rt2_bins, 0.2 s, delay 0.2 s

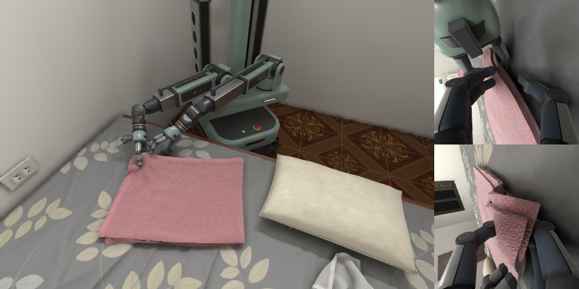R 404 -679 30, 86 -20 -47, -45 11 -88, 7, tips 0 -15 147, 12 10 147, -12 8 148. L 368 -607 38, 20 -84 -50, -11 49 -87, 36, tips 0 27 146, 12 -26 146, -12 -26 146. Camera 1068 -612 775, -63 28 -73, 39 92 1

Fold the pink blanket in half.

0 128 128 128 128 128 128 255 128 128 128 128 128 128 128 128 128 130 126 130 128 128 128 187 128 128 128 128 128 128 128 129 127
